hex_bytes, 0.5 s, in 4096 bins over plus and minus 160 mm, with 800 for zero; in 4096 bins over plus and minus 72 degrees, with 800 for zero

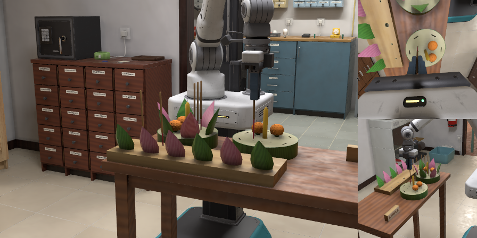R 203 222 1200, 0 100 0, 42 0 91, 4. Base. Camera 388, 0 23 97, 100 1 0

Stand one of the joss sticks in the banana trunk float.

8027FF893800800800FFE800800800
